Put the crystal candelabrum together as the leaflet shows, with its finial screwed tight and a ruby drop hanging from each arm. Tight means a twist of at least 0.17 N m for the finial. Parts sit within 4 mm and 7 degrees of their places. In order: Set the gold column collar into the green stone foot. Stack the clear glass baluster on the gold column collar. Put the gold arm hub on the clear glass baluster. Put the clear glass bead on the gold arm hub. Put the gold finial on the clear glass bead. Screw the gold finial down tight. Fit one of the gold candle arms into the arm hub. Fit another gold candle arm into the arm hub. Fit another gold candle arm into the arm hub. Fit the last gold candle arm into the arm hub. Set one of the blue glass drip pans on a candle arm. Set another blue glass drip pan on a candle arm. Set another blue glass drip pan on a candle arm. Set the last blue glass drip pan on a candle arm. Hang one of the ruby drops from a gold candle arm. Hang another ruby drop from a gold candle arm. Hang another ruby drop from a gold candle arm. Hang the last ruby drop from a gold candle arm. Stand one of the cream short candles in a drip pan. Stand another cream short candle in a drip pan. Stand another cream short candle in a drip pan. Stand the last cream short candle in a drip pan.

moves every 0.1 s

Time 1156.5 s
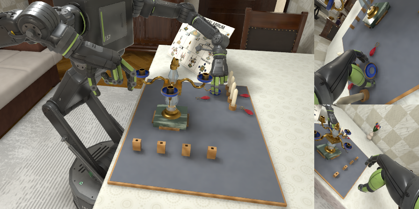C533 R473579387517599503597483516070t515504624i524589625m506589625r490540566l479539560e370555396 L573645508512599498526499596068t515495624i523412625m506411625r490460566l479461559e538580595

L502519500
L501515500
L500512501
L500510501
hold
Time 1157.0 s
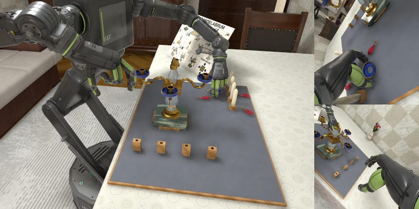C533 R473579387517599503597483516070t515504624i524589625m506589625r490540566l479539560e370555396 L573648508512599497526499596068t515495624i523412625m506411625r490460566l479461559e539582593

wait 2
Lt500494500i500505500m500505500
hold
Lt500495500i500505500m500505500
Lt500495500i500505500m500505500
Li500505500m500505500
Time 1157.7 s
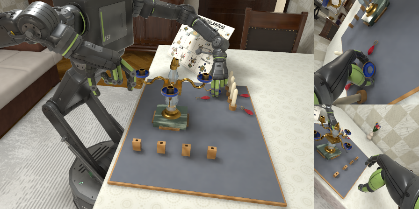C533 R473579387517599503597483516070t515504624i524589625m506589625r490540566l479539560e370555396 L573648508512599497526500596057t515488624i523415625m506417625r490460566l479461559e539582593

Lt500496500i500505500m500505500
Lt499501500i500505500m500501500
Li500505500m500499500
Li500505500
Li500505500
